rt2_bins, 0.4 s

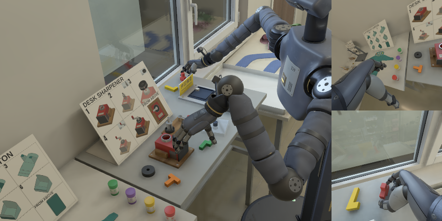R 447 -636 884, 65 24 -72, 36 -93 1, 32, tips 15 14 124, 15 79 125, 7 43 74, -10 41 66, -21 39 60. L 513 261 1130, 0 0 -100, -100 0 0, 96, tips 15 12 123, 21 -106 124, 4 -106 125, -13 -107 122, -28 -104 102. Base. Camera 615 1111 1832, -2 -83 -55, -99 8 -8

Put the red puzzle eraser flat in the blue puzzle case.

0 129 130 126 130 125 128 169 128 128 128 128 128 128 128 128 128 128 128 128 128 128 128 128 128 128 128 128 128 0 128 128 128 128 128 128 128 128 128 128 128 128 128 128 128 128 128 128
